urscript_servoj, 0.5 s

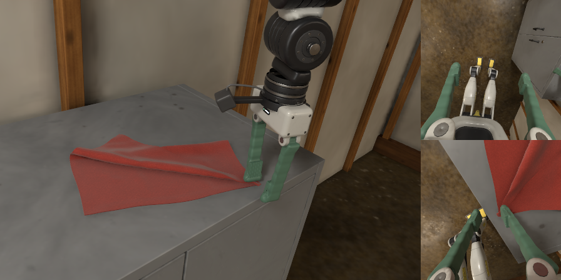R joints -25 125 23 133 -51 -6 173, 376 -411 919, 0 0 -100, -33 -94 0, 42. L joints 162 -1 -108 104 -59 39 -161, 433 -21 1164, 0 0 -100, 0 -100 0, 124. Torso joints 462. Camera 841 -125 1294, -65 -58 -50, -71 69 12
servoj([-0.4296, 2.1795, 0.4038, 2.3265, -0.8975, -0.1012, 3.0160]) # right
rq_move(169) # right
servoj([2.8254, -0.0164, -1.8890, 1.8225, -1.0303, 0.6763, -2.8113]) # left
rq_move(0) # left
set_torso([0.462])

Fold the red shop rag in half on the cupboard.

servoj([-0.2038, 2.0804, 0.3336, 2.2586, -1.0130, 0.0643, 2.8913]) # right
rq_move(142) # right
servoj([2.8252, -0.0187, -1.8894, 1.8193, -1.0305, 0.6775, -2.8125]) # left
